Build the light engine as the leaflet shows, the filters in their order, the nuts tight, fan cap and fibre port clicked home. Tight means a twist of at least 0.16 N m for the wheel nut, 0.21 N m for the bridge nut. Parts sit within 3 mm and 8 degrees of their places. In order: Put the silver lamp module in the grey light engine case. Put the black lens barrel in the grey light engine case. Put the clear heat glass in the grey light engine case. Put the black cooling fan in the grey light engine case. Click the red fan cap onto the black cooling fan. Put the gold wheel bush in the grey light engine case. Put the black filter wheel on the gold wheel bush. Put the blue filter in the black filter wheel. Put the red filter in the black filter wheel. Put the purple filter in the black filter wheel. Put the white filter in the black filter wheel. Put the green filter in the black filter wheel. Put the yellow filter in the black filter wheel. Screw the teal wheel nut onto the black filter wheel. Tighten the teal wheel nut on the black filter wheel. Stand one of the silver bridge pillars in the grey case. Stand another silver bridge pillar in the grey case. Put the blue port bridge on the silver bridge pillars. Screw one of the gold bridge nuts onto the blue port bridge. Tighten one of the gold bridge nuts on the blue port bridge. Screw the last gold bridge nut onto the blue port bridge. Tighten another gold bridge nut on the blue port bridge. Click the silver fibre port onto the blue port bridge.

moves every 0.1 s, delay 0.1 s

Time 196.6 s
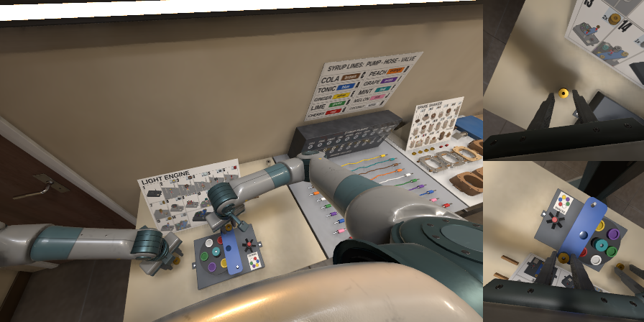C550 R488670306501600500426501433034e564610342 L433694281500600500556500583046e358590269

R501499499500426500500
R502500499500426500500
R501500499499427500500
R501499500499427500500e487463517
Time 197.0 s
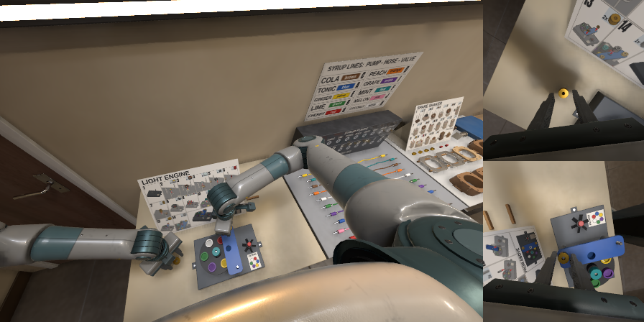C550 R488671306501600501499501400034e560599349 L433694281500600500556500583046e358590269

R501499500499426500500
R501499500500426500500
R501499499500426500500
R501499499500426500500e482462512
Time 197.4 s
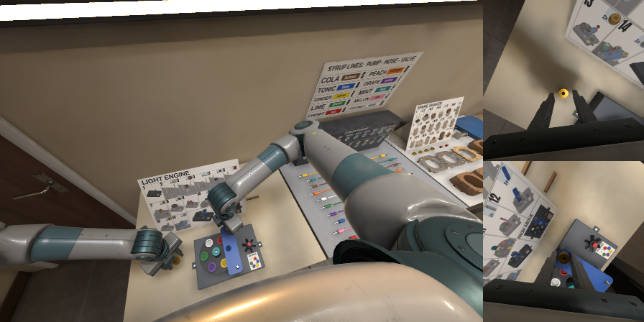C550 R488671306500600501572500431034e556587354 L433694281500600500556500583046e358590269

R501499499499426500500
R502498499500426500500
R502498499500427500500
R502499499500426500500e476461505
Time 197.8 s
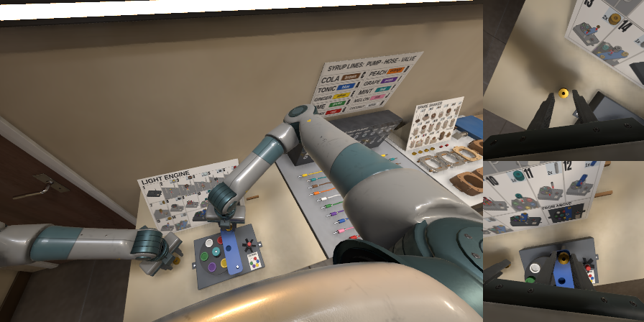C550 R488670306499600500600501506034e550575357 L433694281500600500556500583046e358590269

R501499500500426499500
R501499500500426499500
R501499499500427499500
R502499499500427500500e471461498
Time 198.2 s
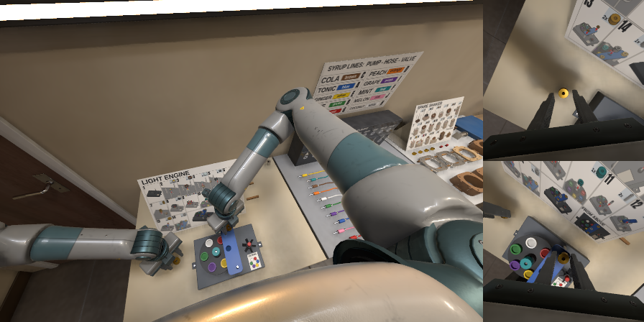C550 R488670306499600500563500577034e542563358 L433694281500600500556500583046e358590269

R502499499500426500500
R502499500500426500500
R502499500500440500500 L501499499
R502499500500463500500
